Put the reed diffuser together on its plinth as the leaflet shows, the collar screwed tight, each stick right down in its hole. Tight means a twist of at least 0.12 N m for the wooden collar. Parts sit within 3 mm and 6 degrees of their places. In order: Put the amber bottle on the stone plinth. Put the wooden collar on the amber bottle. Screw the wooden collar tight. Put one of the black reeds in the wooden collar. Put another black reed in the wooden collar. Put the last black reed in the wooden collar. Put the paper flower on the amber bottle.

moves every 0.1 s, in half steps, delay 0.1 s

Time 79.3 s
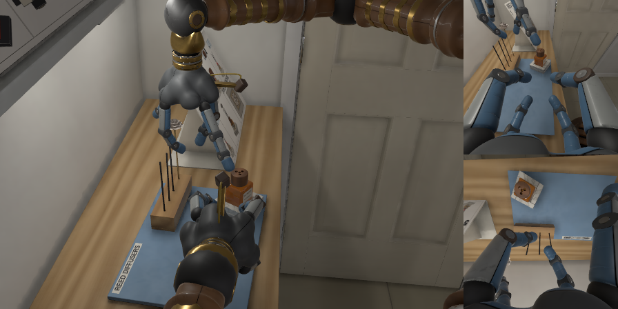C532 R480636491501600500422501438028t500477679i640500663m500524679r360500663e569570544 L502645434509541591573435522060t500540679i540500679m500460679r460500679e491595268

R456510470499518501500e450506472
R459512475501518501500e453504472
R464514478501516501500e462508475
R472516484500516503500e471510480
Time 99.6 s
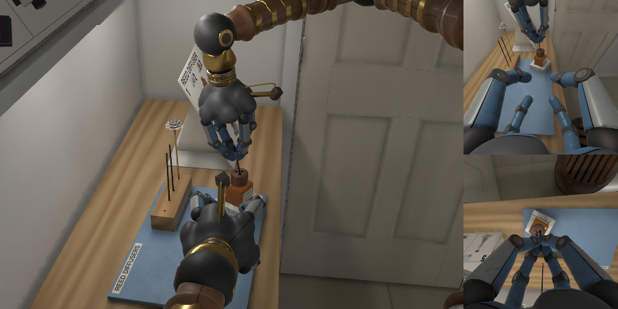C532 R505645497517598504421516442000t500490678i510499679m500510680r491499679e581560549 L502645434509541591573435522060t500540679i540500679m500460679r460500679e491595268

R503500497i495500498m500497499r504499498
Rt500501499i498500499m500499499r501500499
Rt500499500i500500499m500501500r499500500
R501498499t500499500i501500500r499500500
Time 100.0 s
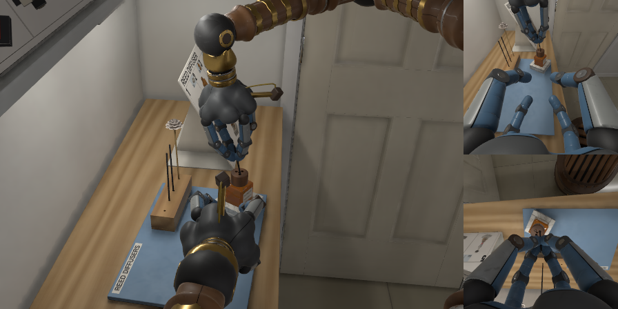C532 R505645497517598504421516442002t500489678i510499680m500510680r490499680e581561550 L502645434509541591573435522060t500540679i540500679m500460679r460500679e491595268

Rt500498500i502500500m500502500r498500500
Rt500497500i503500500m500503500r498500500
Rt500494500i506500500m500507500r493500500
Rt500489500i511500499m500511499r489501499
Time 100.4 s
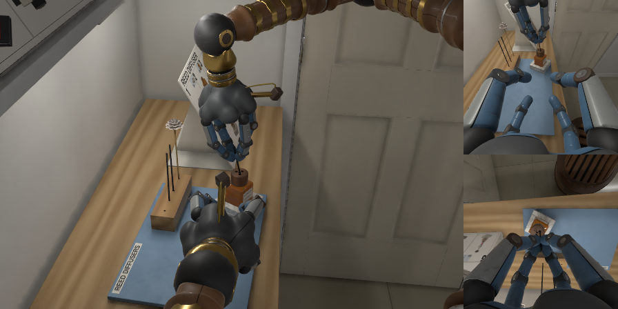C532 R505645497517598504421516441006t500487679i512499679m500512680r488499680e581561549 L502645434509541591573435522060t500540679i540500679m500460679r460500679e491595268

Rt500492500
Ri506501500
hold
hold
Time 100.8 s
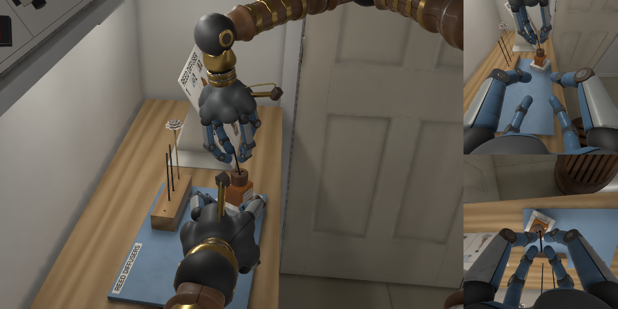C532 R505645497517598504421516441025t500477679i522499678m500522679r478500678e581560549 L502645434509541591573435522060t500540679i540500679m500460679r460500679e491595268

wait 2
R499486499
R494474497
R494468497
R497468497
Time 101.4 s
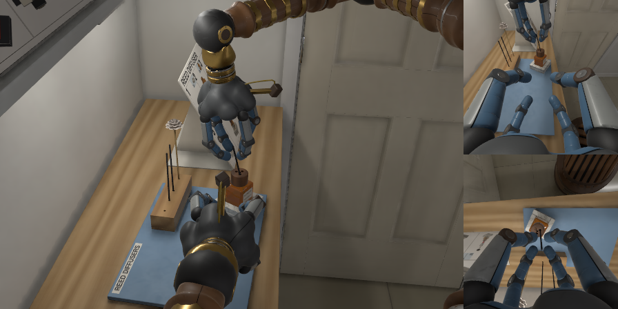C532 R505642497517598504421516441026t500477679i523500679m500523679r477500679e580559549 L502645434509541591573435522060t500540679i540500679m500460679r460500679e491595268

R499468499
R496472498e492480497
R496482498e487488495
R496492498e493498498
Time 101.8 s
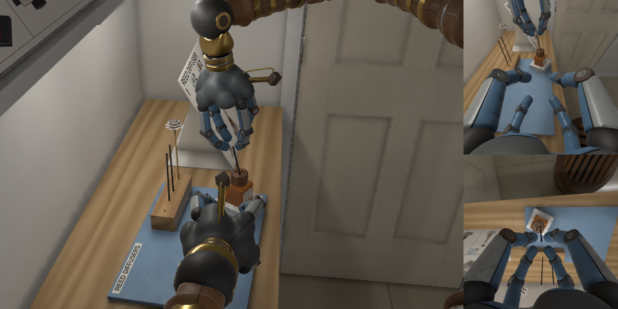C532 R503636497517598505421516441026t500477679i523500679m500523679r477500679e580555549 L502645434509541591573435522060t500540679i540500679m500460679r460500679e491595268

R490496498499500501500
R483496496
R475494496500500503500
R469498496500500506500
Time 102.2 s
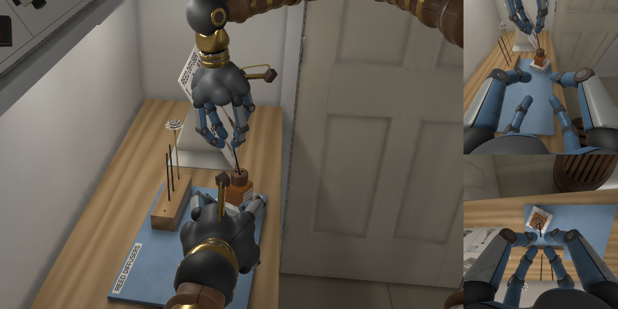C532 R501635497517599504421516441026t500477679i523500679m500523679r477500679e578555548 L502645434509541591573435522060t500540679i540500679m500460679r460500679e491595268

R465500494500500506500
R462500491500500506500
R458502489498500504500
R458504489498500504500e464506484
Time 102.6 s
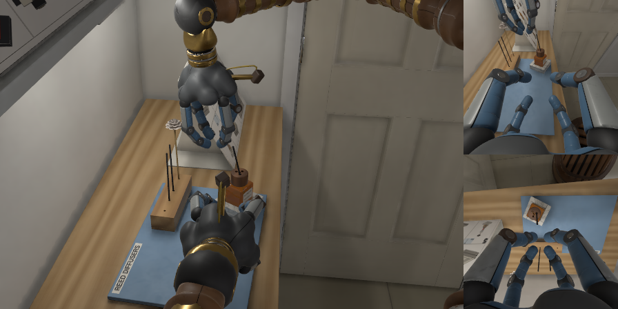C532 R493635496513599503420513441026t500477679i523500679m500523679r477500679e573556546 L502645434509541591573435522060t500540679i540500679m500460679r460500679e491595268

R458504489500500506500e468504486
R459504491500500506500e471506486
R462506491500500506500e471510486
R464506493500500506500e474508486
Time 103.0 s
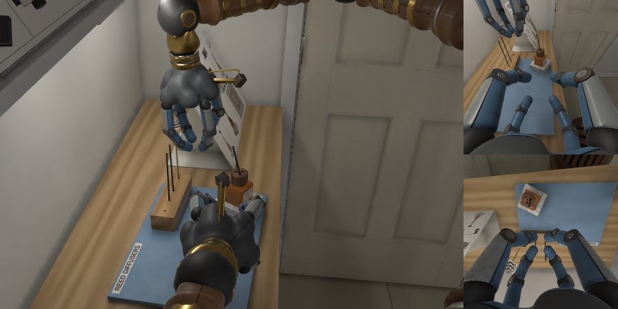C532 R484636494511599502420510441026t500477679i523500679m500523679r477500679e566557543 L502645434509541591573435522060t500540679i540500679m500460679r460500679e491595268

R465504494500500506500
R468506494500500506500
R472508496500500506500
R476510497500500506500
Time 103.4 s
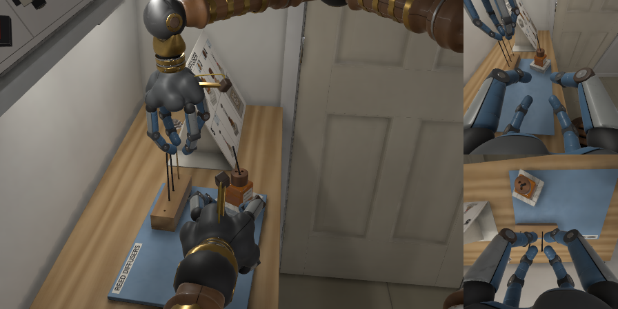C532 R474638492507600502419507441026t500477679i523500679m500523679r477500679e561559541 L502645434509541591573435522060t500540679i540500679m500460679r460500679e491595268

R480512499500500506500
R483516499498500507500
R486520502
R488524505500500506500
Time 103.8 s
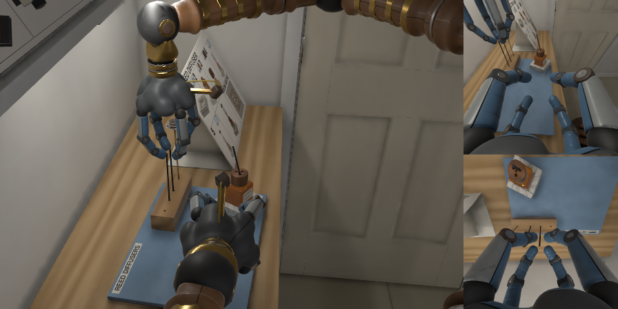C532 R469641492503600501419503441026t500477679i523500679m500523679r477500679e559562539 L502645434509541591573435522060t500540679i540500679m500460679r460500679e491595268

R494524503
R499520501500500503500e499510499
R501512501500500503500
R501506501
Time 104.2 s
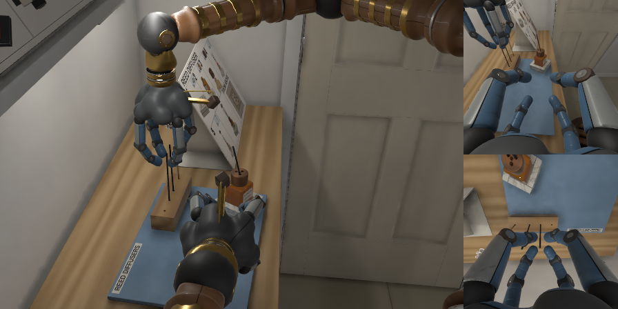C532 R467646493501600500419501441026t500477679i523500679m500523679r477500679e559565539 L502645434509541591573435522060t500540679i540500679m500460679r460500679e491595268

R503504500
hold
hold
hold
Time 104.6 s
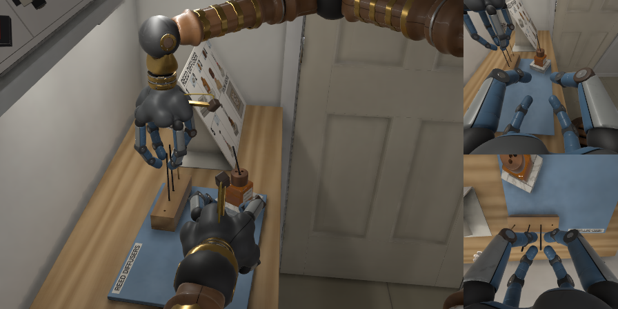C532 R467648493500600500419500441026t500477679i523500679m500523679r477500679e560566540 L502645434509541591573435522060t500540679i540500679m500460679r460500679e491595268

R501496499
Rt500502500i498500500m500497500r502500500
Rt500504500i495500500m500495500r504500500
Rt500504500m500495500r504500500
Rt500504500i495500500m500495500r505500500
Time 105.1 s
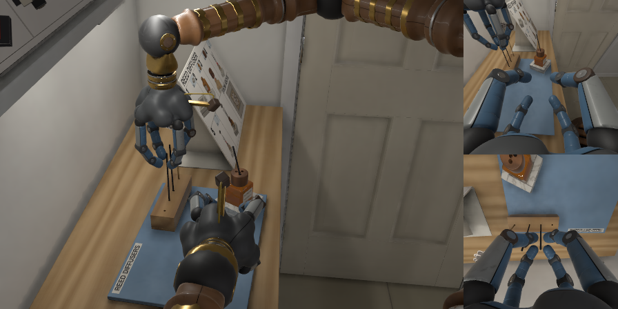C532 R467647493500600500419500441021t500480679i520500679m500520679r480500679e560566540 L502645434509541591573435522060t500540679i540500679m500460679r460500679e491595268

Rt500504500i495500500m500495500r505500500
Rt500504500i495500500m500495500r505500500
Rt500504500i494500500m500494500r505500500
Rt500504500i494500500m500494500r505500500
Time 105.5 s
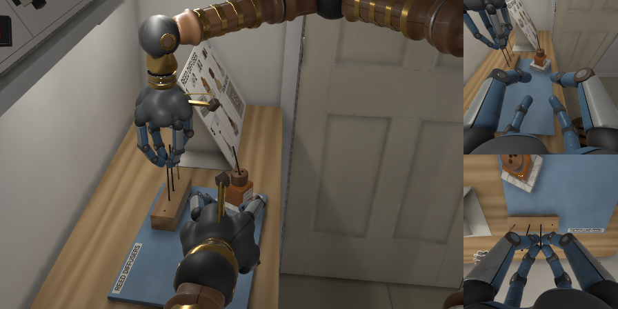C532 R467647493500600500419500441010t500485679i514500679m500514679r485500679e560566540 L502645434509541591573435522060t500540679i540500679m500460679r460500679e491595268

Rt500505500i494500499m500494499r505500499
Rt500505500i493500499m500493499r506500500
Rt500506499r507500499
Rt500503498i494500497m500494497r505500498
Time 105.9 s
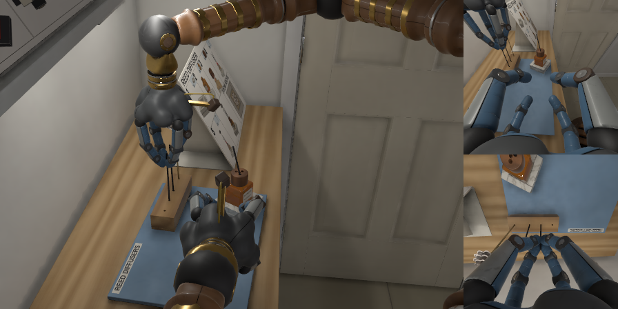C532 R467647493500600500419500441004t500488680i512500681m500512681r488500680e560566540 L502645434509541591573435522060t500540679i540500679m500460679r460500679e491595268

Rt500504497i493500495m500492495r506500495
Ri493500496
Rt500504498m500494497
Ri494500497r506500497
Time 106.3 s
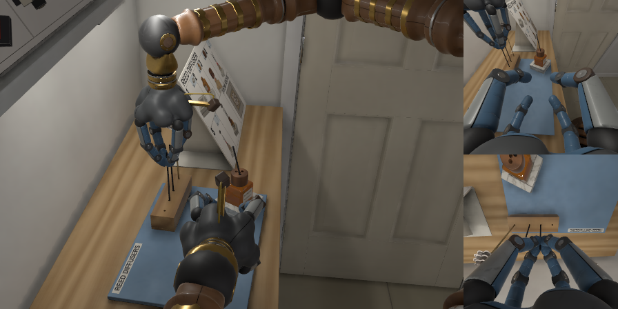C532 R467647493500600500419500441000t500490679i509500680m500509680r489500679e560566540 L502645434509541591573435522060t500540679i540500679m500460679r460500679e491595268

R503492500
R503486500
R501480499
R501476499
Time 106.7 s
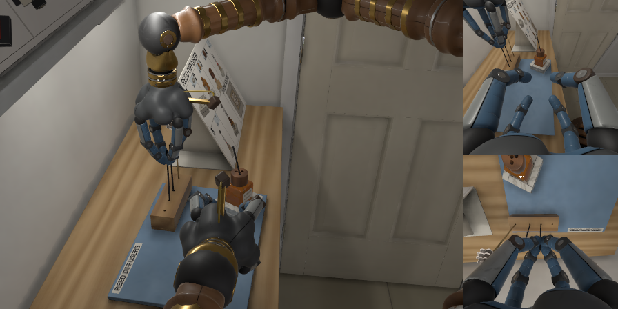C532 R467646493500600500419500441000t500490679i509500680m500509680r489500679e560565540 L502645434509541591573435522060t500540679i540500679m500460679r460500679e491595268

R501472499
R501470499
R503472500
R504474499e496482498
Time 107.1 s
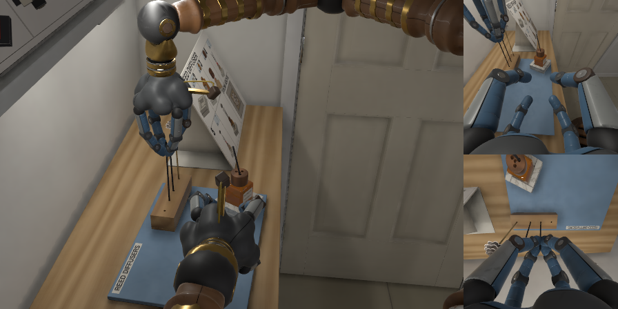C532 R467640493500600500419500441000t500490679i509500680m500509680r489500679e560562540 L502645434509541591573435522060t500540679i540500679m500460679r460500679e491595268

R503480497
R501486499
R501492499
hold
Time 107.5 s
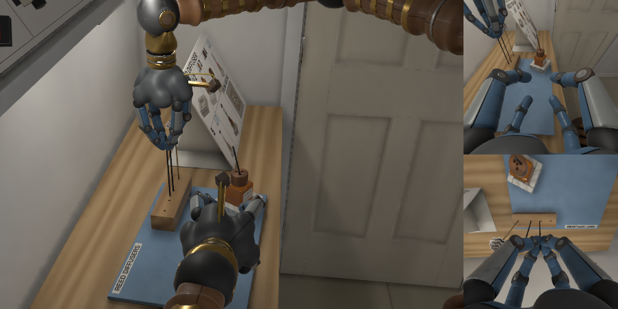C532 R467636493500600500419500441000t500490679i509500680m500509680r489500679e560559540 L502645434509541591573435522060t500540679i540500679m500460679r460500679e491596268

hold
R507498502
R513496502499500501500
R521494505
R528492507497500500500
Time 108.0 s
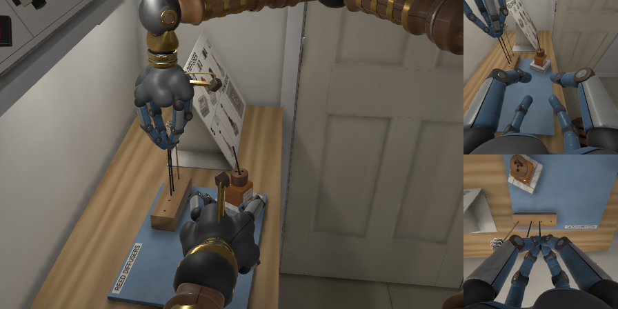C532 R468636494500600500419500441000t500490679i509500680m500509680r489500679e561559541 L502645434509541591573435522060t500540679i540500679m500460679r460500679e491596268

R536488510494502500500
R543486512493502501500
R543482512493502501500
R542476513494502500500e537496517
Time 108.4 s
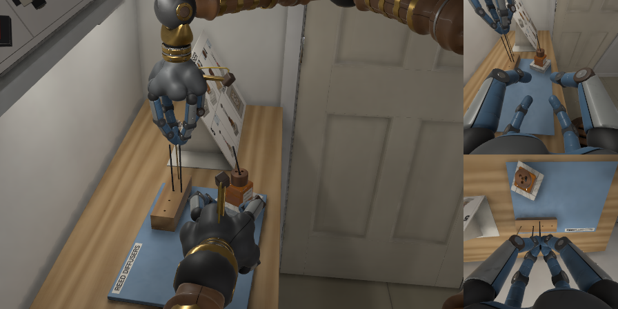C532 R475634496499600497419497442000t500490679i509500680m500509680r489500679e569560545 L502645434509541591573435522060t500540679i540500679m500460679r460500679e491596268

R540474512494502500500e538488515
R539474513493502501500
R538474515493504501500
R535474514492504500500
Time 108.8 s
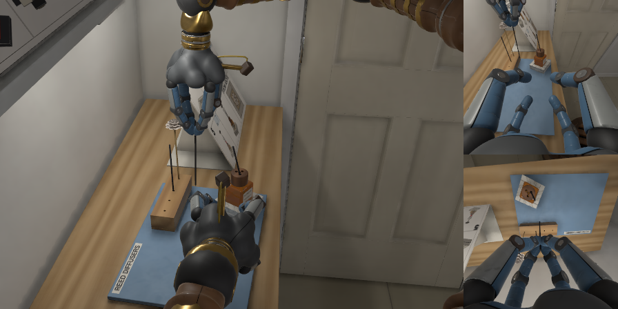C532 R484629499498600492418494443000t500490679i509500680m500509680r489500679e580558549 L502645434509541591573435522060t500540679i540500679m500460679r460500679e491596268

R533478516493502498500
R535480517494502500500m500493496r505499497
R536480519493502501500
R539482519493502501500
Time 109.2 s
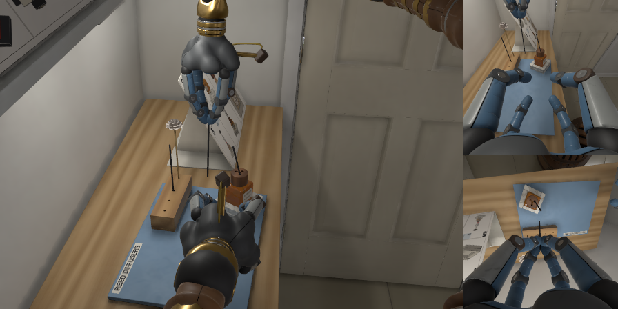C532 R491624503497599487416491446000t500490679i509500680m500509680r489500679e589559552 L502645434509541591573435522060t500540679i540500679m500460679r460500679e491595268

R540484520493502501500e545498508
R543486521494502500500e545502508
R543492518494502500500e545508508
R539496516494502500500
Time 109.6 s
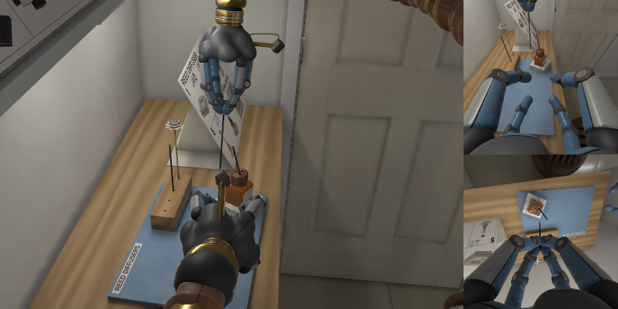C532 R500620507496598482416487448000t500490679i509500680m500509680r489499679e601559554 L502645434509541591573435522060t500540679i540500679m500460679r460500679e491595268

R532496511494502500500
R527498503
R518500499
R511498501
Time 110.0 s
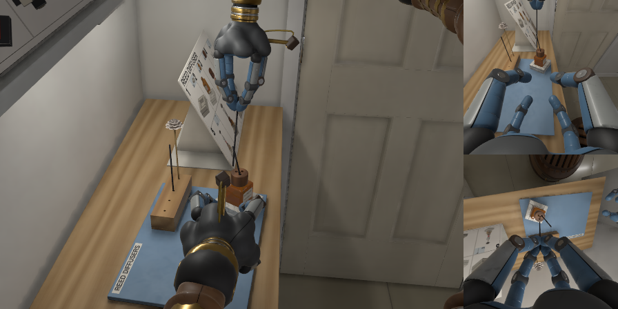C532 R506620510495598478415485450000t500490679i509500680m500509680r489499679e610561555 L502645434509541591573435522060t500540679i540500679m500460679r460500679e491595268

R507498499
R503498497
R500498497499500501500
hold
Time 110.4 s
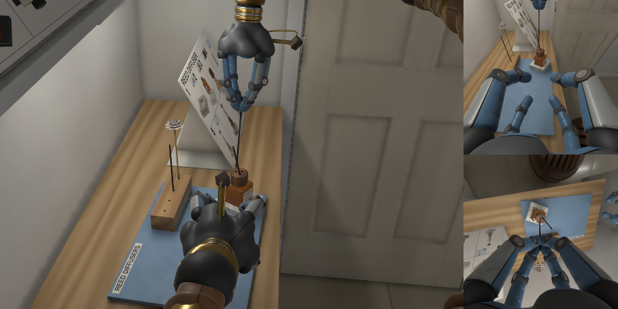C532 R508620510496598478415485449000t500490679i509500680m500509680r489499679e611561555 L502645434509541591573435522060t500540679i540500679m500460679r460500679e491596268

hold
R502500496
R502502493
R500502492
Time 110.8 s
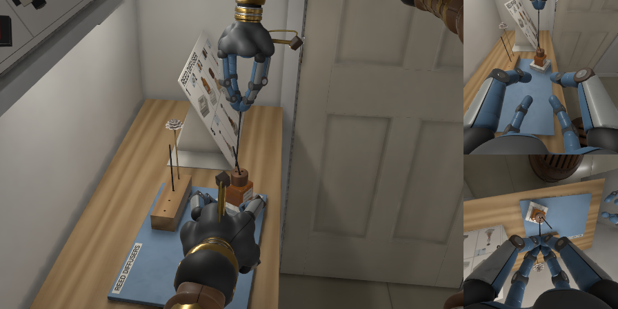C532 R508620510495597478415484450000t500490679i509500680m500509680r489499679e611562555 L502645434509541591573435522060t500540679i540500679m500460679r460500679e491596268

R500504494
R500506494
R500506494500500497500
R502506496
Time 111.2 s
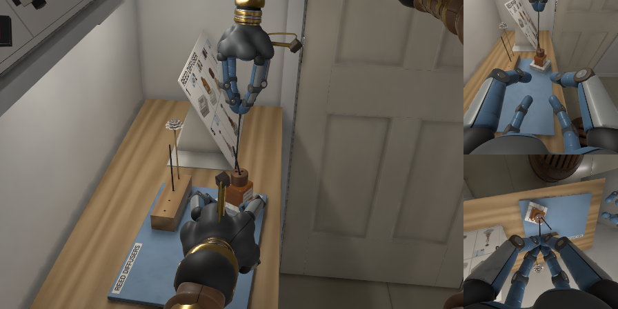C532 R508622509495597478415484450000t500490679i509500680m500509680r489499679e611563555 L502645434509541591573435522060t500540679i540500679m500460679r460500679e491596268

R502504496500500500500
R503504497
R503504497
R502508496
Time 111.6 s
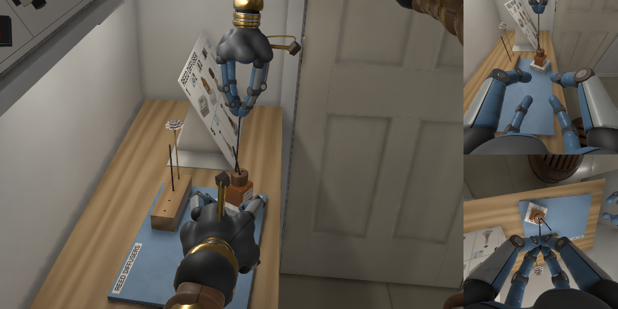C532 R508623509496597477415485450000t500490679i509500680m500509680r489499679e610564555 L502645434509541591573435522060t500540679i540500679m500460679r460500679e491596268

R500512494
R500512494t499505497i495499497m499494497r505500498
R500510494
R503512494e497504500
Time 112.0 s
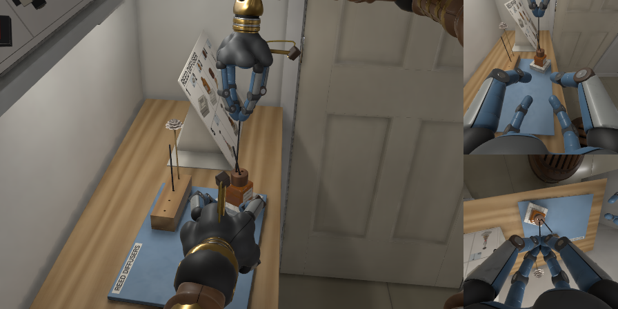C532 R508626508496597477415485450000t500490679i509500680m500509680r489499679e610565555 L502645434509541591573435522060t500540679i540500679m500460679r460500679e491596268

R503512494e497504500
R503508494e497504500
R500506494
hold
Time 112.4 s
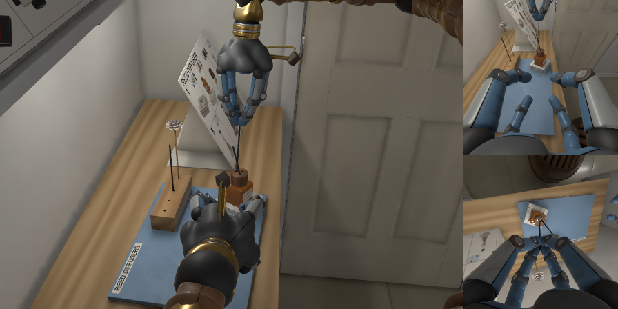C532 R508628508496597477415485450000t500490679i509500680m499509680r489499680e610566555 L502645434509541591573435522060t500540679i540500679m500460679r460500679e491595268

hold
hold
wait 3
R502498496
hold
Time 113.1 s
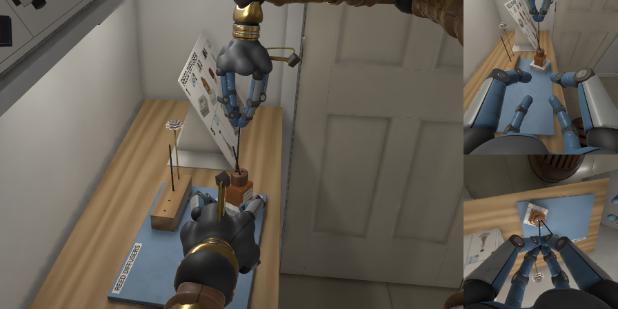C532 R508629508496597477415485450000t500490679i509500680m499509680r489499680e610566555 L502645434509541591573435522060t500540679i540500679m500460679r460500679e491595268

hold
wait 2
R502502496t499504498i495500497m501493496
R502506496
R502510496
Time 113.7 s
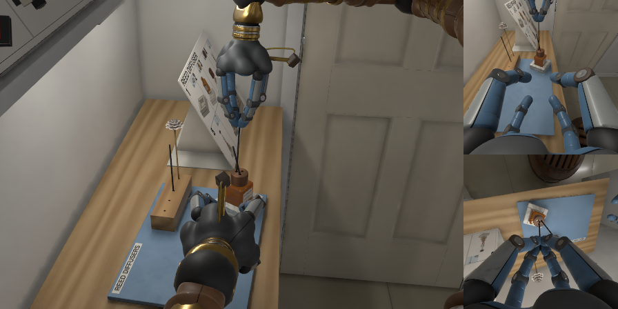C532 R508629507496597477415485450000t500490679i509500679m500509680r489499680e610566555 L502645434509541591573435522060t500540679i540500679m500460679r460500679e491595268

R502512496
R502514496
R502516496
R500518494
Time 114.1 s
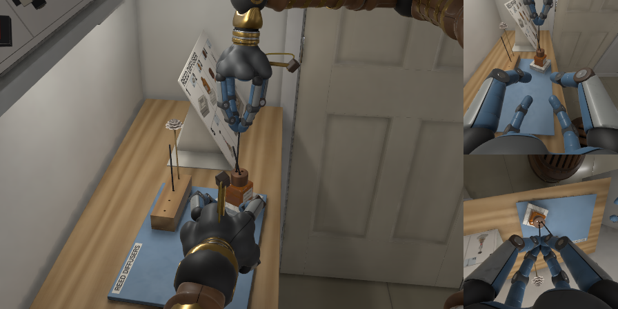C532 R507632507496597477415485450000t500490679i509500679m500509680r489499680e610568555 L502645434509541591573435522060t500540679i540500679m500460679r460500679e491595268

R500518494
R502518496500502503500
R503516494
R502516493e497506500
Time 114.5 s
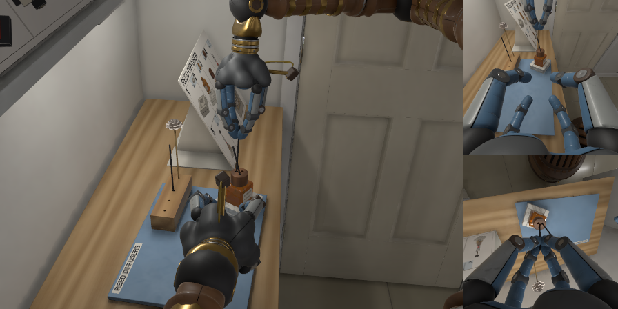C532 R507637506495597477415484450000t500490679i509500679m500509680r489499680e610572555 L502645434509541591573435522060t500540679i540500679m500460679r460500679e491595268

R502516493
R500518494
R500518494
R502518493
